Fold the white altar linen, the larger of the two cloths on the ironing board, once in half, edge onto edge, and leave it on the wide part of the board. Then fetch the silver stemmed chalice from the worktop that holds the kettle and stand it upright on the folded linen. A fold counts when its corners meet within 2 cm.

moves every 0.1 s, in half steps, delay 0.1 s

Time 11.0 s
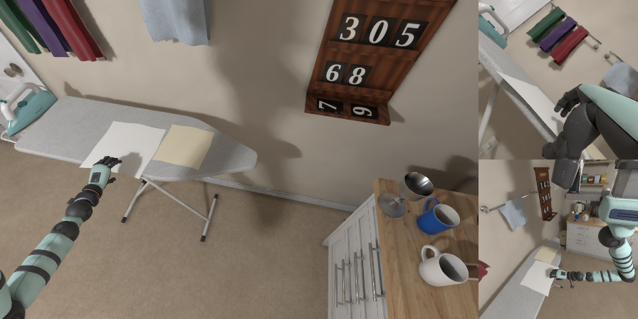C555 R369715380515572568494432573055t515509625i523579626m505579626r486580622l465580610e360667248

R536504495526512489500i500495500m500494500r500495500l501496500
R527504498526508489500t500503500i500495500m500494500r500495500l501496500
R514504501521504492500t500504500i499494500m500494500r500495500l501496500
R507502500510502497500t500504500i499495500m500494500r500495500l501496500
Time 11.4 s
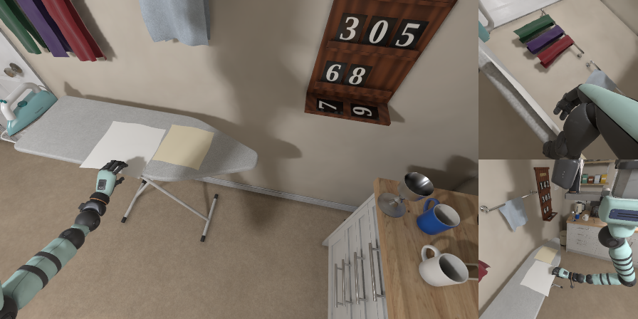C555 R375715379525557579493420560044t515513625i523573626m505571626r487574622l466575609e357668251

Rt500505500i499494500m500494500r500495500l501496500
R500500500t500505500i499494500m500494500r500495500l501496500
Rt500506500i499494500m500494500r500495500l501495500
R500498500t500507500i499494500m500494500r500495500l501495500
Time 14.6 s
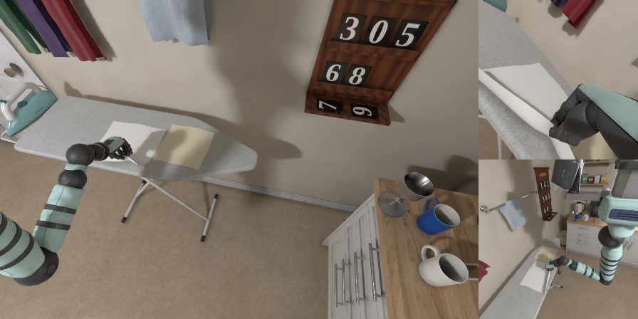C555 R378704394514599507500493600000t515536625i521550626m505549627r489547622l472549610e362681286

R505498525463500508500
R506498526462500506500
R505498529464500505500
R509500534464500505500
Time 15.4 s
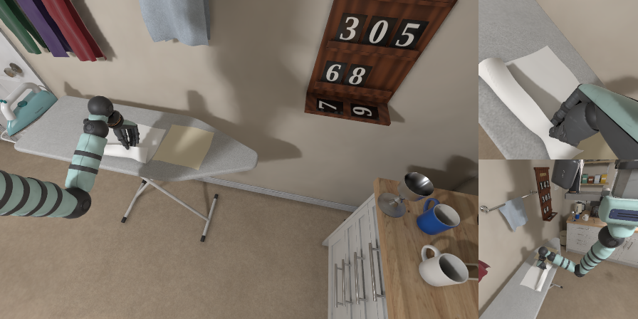C555 R381704409505589455498545589000t515536625i521550626m505549627r489547622l472549610e370676332

R514508568483502503500
R513514566491500501500
R513516566497500499500
R514518568
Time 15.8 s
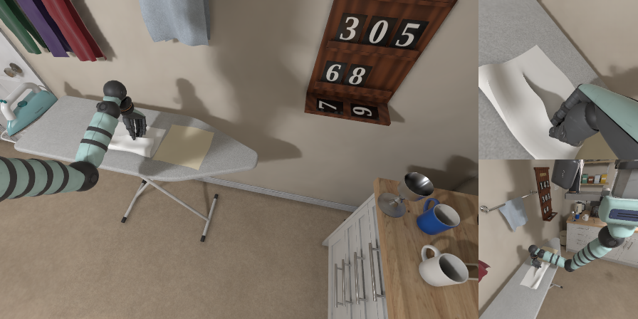C555 R384706423503585447498553585000t515536625i521550626m505549627r489547622l472549610e373667349

R515518565
R514518564500500500500
R513520562
R511518554
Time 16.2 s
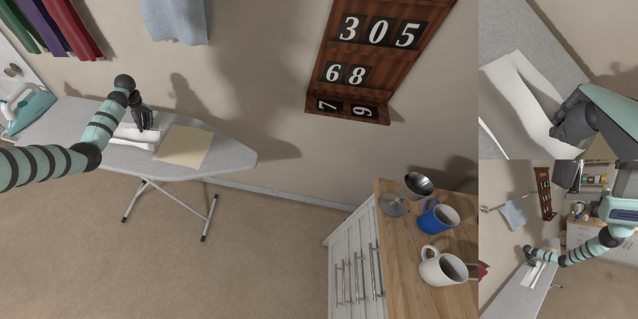C555 R387710436503584446498554584000t515536625i521550626m505549627r489547622l472549610e375660358

R508516542
R505510525
R502504511
hold
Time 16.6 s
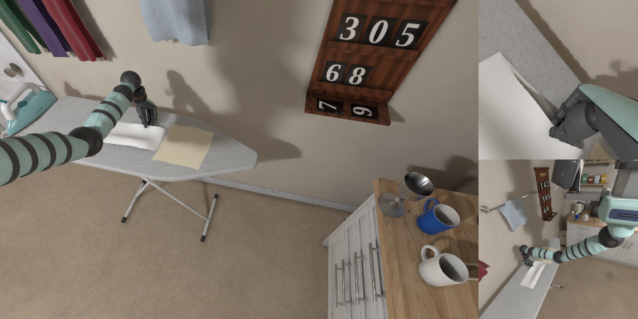C555 R389712444503584446498554584000t515536625i521551626m505549627r489547622l472549610e377652367

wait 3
Rt501507498i500495498m500497498r500501500
Rt500503499i500501500m500502499r499506500l499504500
Rt500498499i501508500m500511500r499512500l498511500
Rt500495499i501512500m500512498r498517502l497513500
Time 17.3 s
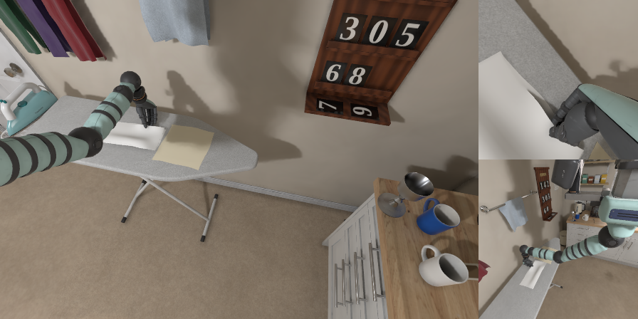C555 R388713444503585447498553585000t515536625i521552626m505550627r489548622l471549610e377652367

Rt500494499i501513500m500511498r499510500
Rt500496500i501506500m500505499l499506500
hold
Ri500498499
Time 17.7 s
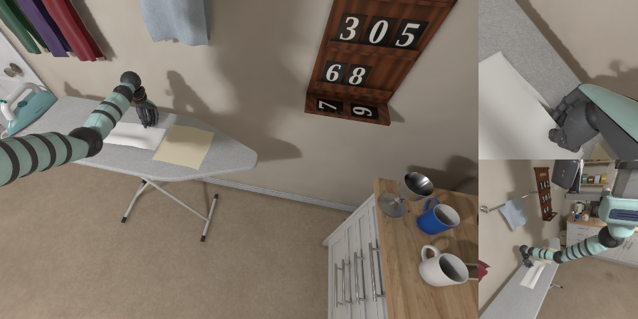C555 R388713444503585447498553585017t515531624i522564626m505562625r488562622l469562610e377652367

R501500502502500499500t500498500i500501499m500503500r500503500l499503500
R503498505508502498500t500494500i501506500m500506500r499507500l499506500
R505494509515502498500t500491500i501510500m500509500r499510500l498508500
R504494511521500497500t500489500i501511500m500511500r499510500l498509500
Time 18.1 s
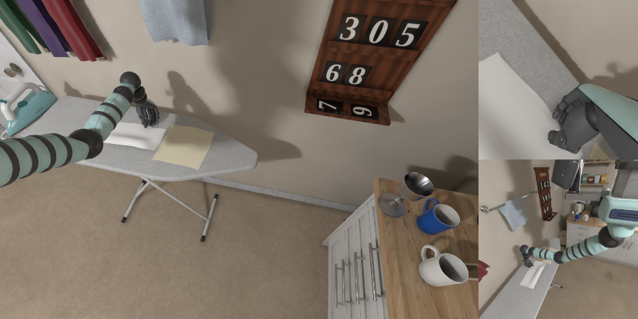C555 R389712445503587450499550587024t515528624i522566625m505566625r487567622l468567610e377653366

R504490511525500495500t500488500i501511500m500511500r499511500l498511500
R504480507529500495500t500488500i501511500m500511500r499511500l498511500
R501466502531500494500t500488500i501511500m500511500r499511500l498510500
R499454491531500494500t500488500i501511500m500511500r499511500l498510499
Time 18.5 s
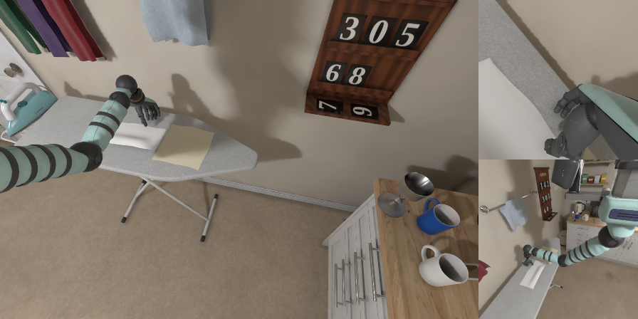C555 R390709447507595469501531595051t515514624i523580625m505580625r486580622l465581610e375660358

R501448486530504496500t500489500i501511500m500511500r499511500l498509498
R510454485526512501500t500489500i501511500m500511500r499511500l498509497
R517458490525518504500t500489500i501511500m500511500r499511500l498509497
R522456490526522505500t500489499i501510500m500512500r499511500l498509496
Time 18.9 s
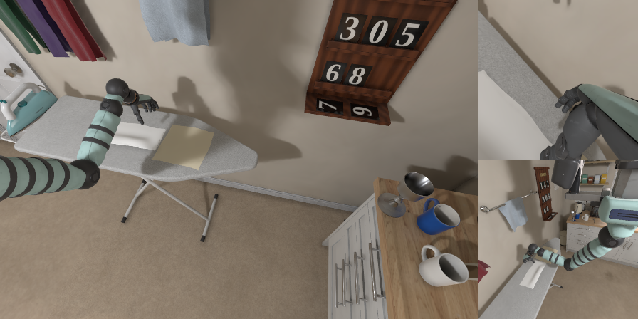C555 R391698446508599490507509599079t515500625i525594625m505594625r485594622l462592607e373668347

R525458488526524508500t501490498m500511500r499511500l498508496
R531458486526524508500i500505499
R534458487524524509500i500503499
R535460484522524510500
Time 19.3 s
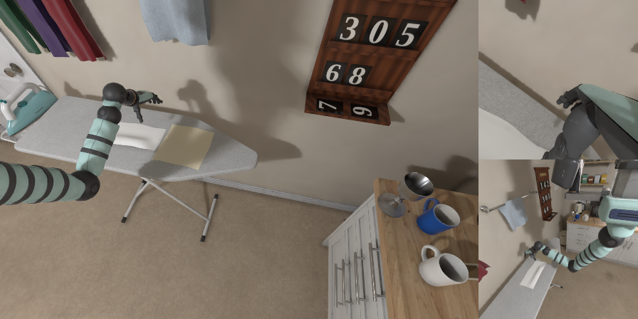C555 R398688443501599511528489595096t515488623i526604625m505606625r484607622l461598605e374673337

R539462484525526511500
R543464482523526512500
R545466483521526513500
R548468483521526513500
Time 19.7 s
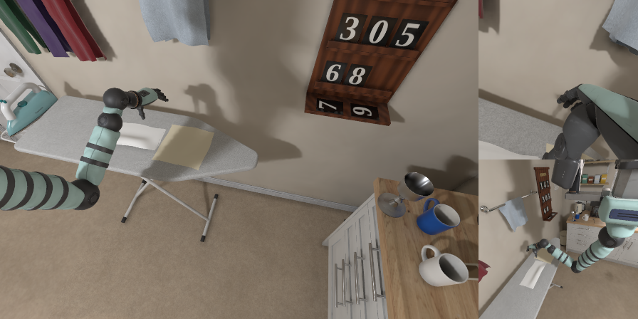C555 R405680440497596527545477587096t515488623i526605624m505606625r484607622l461599605e375675332

R549472481521526513500
R552474481521526513500
R553476480522526515500
R557476478522526515500
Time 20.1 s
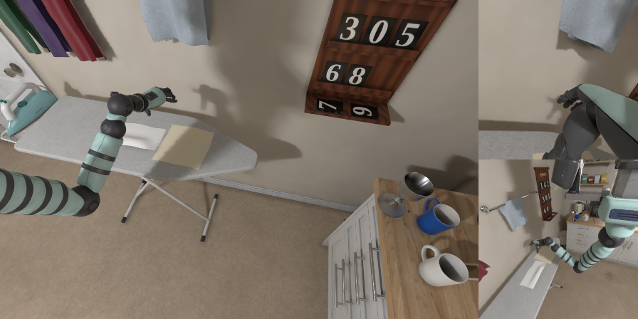C555 R418673437494589546566469569096t515488623i526605624m505606625r484607622l461599605e376677326

R557480478521526516500
R557482478521526516500
R560484479521526516500
R561486478521524516500
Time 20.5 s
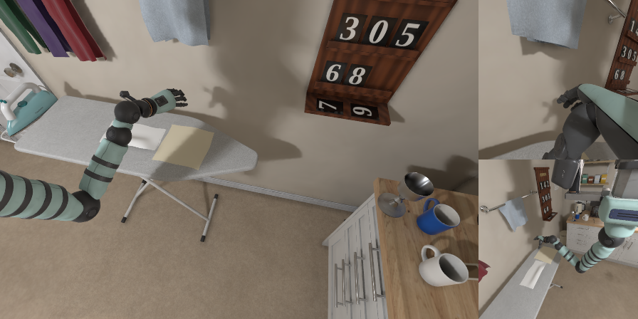C555 R431668432494579561581468549096t515488623i526605624m505606625r484607622l461599605e377678323

R561488478521524516500
R562490475521526516500
R563492477522524517500
R565494476522524517500
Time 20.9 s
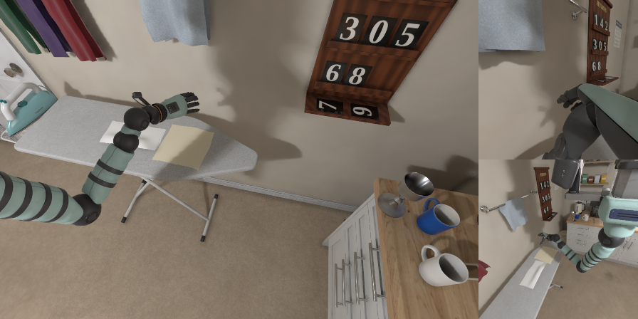C555 R443665428497569572591472530096t515488623i526605624m505606625r484607622l461599605e379678321

R566494478522524517500
R564494479523524516500
R568496477523522516500
R567498475523522516500
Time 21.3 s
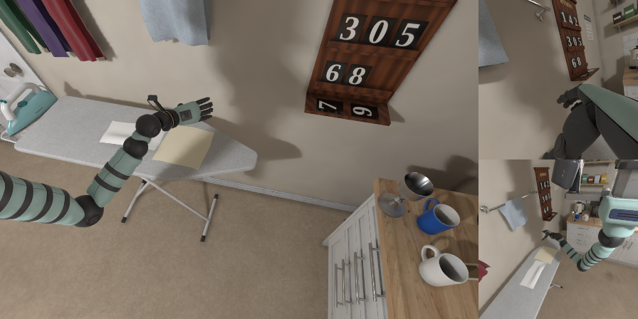C555 R457664424502555583598481509096t515488623i526605624m505606625r484607622l461599605e381678320

R567500475523522516500
R561500478522520515500
R556500481520518514500
R548502483517516513500
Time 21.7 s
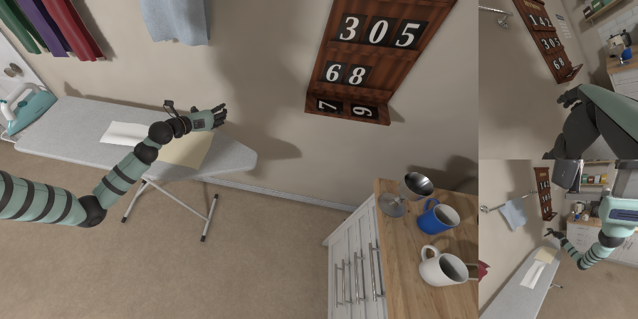C555 R473663418511539591599495490096t515488623i526605624m505606625r484607622l461599605e385677319

R537502488512512509500
R518500494506506503500
hold
hold
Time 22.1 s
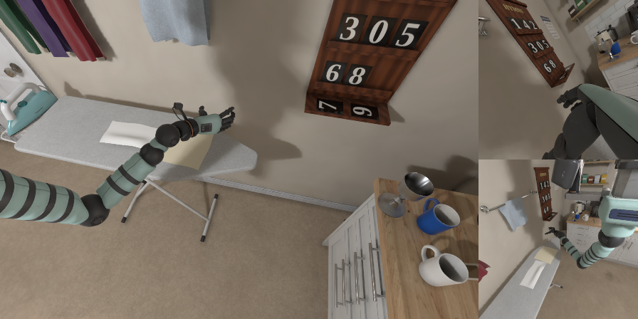C555 R478663417514534593599500485096t515488623i526605624m505606625r484607622l461599605e386677320

hold
hold
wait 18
B501496497
B502488491
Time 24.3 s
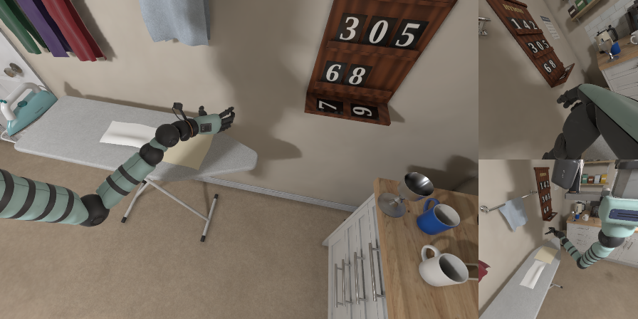C555 R478663417514534593599500485096t515488623i526605624m505606625r484607622l461601604e386677320

B504478483
B506469475
R502500499 B507460468
B508453462
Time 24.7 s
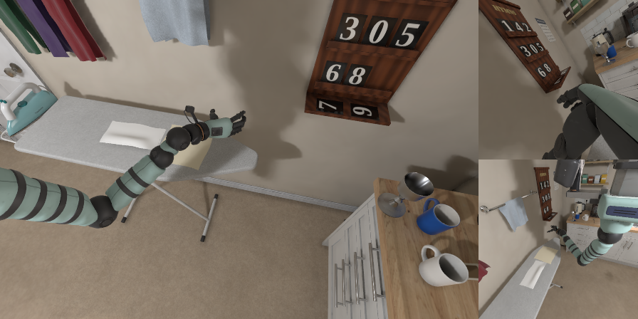C555 R496663409520534592598500479096t515488623i526605624m505606625r484607622l461601604e401677317

B509446457
B510441453
B510437450
B510434448
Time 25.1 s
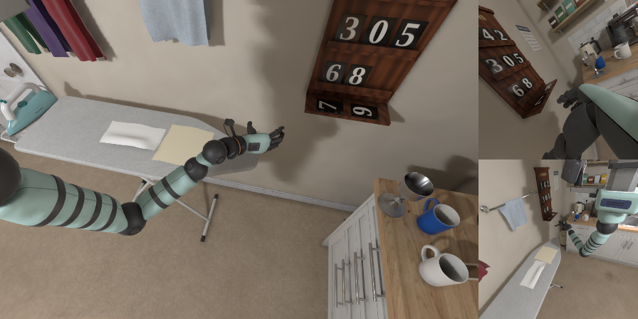C555 R529663391531534589595500468096t515488623i526605624m505606625r484607622l461601604e421677312

B510434448
B510434448
B510436449
B510440452
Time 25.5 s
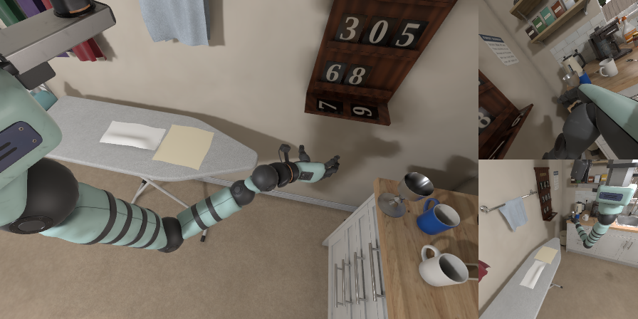C555 R576663356546534582587500451096t515488623i526605624m505606625r484607622l461601604e459677296

B509445456
B508451461
B507458466
B506466473
